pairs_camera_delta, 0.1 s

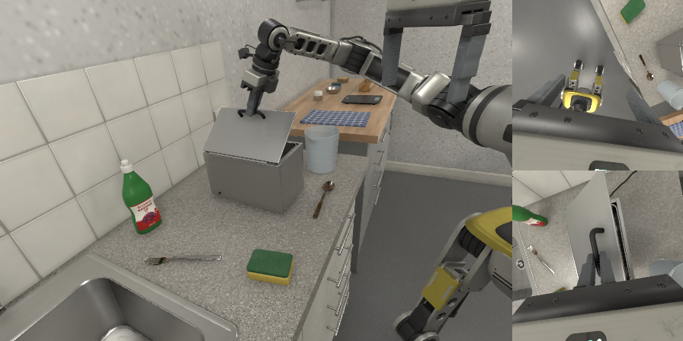R -13 -173 789, -26 75 60, 53 -41 74, 10. L 228 -122 382, 11 87 48, -27 -44 86, 110. Camera 504, -11 -87 -48

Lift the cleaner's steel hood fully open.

R: position x=-20 y=-1 z=-34 rotation rx=+3.9 ry=+0.1 rz=-2.2 grip=-2 | L: position x=+0 y=+0 z=+0 rotation rx=+0.1 ry=+0.0 rz=+0.0
